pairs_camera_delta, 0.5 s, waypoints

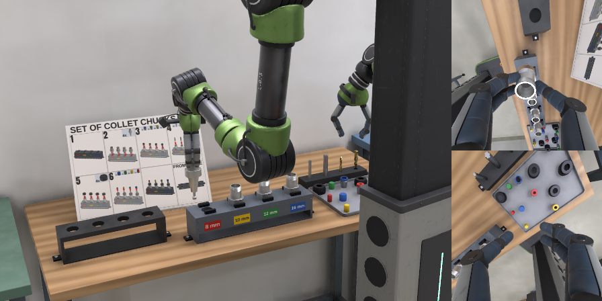R 381 -56 1953, 3 94 35, 98 3 -18, 43, tips 0 -31 146, 12 29 147, -12 29 147. L -93 25 1773, 3 95 32, -12 -31 94, 22, tips 0 20 145, 12 -18 146, -12 -20 146. Base. Camera 1690, -3 -94 -35

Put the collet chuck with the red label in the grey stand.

R: position x=+0 y=+0 z=+0 grip=-1 thumb thumb_x=+0 thumb_y=+0 thumb_z=+0 index index_x=+0 index_y=+0 index_z=+0 middle middle_x=+0 middle_y=+0 middle_z=+0 | L: position x=+37 y=+57 z=+31 rotation rx=+0.0 ry=+0.0 rz=-0.1 grip=-15 thumb thumb_x=+0 thumb_y=-18 thumb_z=-7 index index_x=+0 index_y=+15 index_z=-6 middle middle_x=+0 middle_y=+14 middle_z=-5 | base forward=+0 left=+0 turn_left=+0.0
